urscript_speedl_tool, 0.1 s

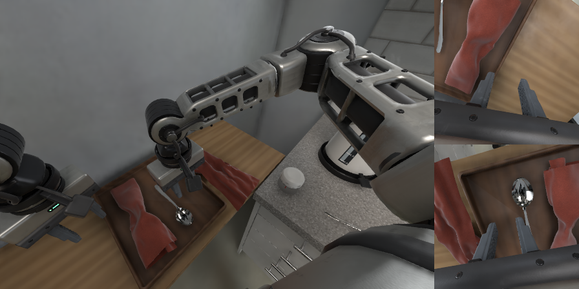R -84 371 216, 0 100 0, -70 0 -71, 31. L -261 340 115, 0 100 0, -49 0 -87, 41. Base. Head -22 45. Camera 443, 0 71 71, 100 0 0

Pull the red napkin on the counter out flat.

speedl(in_tool([0.012, -0.085, 0.005, 0.00, 0.00, 0.00]), a=5) # right
rq_move(196) # right
speedl(in_tool([0.000, 0.000, 0.000, 0.00, 0.00, 0.00]), a=5) # left
rq_move(137) # left
set_base([0.000, 0.000, 0.00])
set_head([0.00, 0.00])
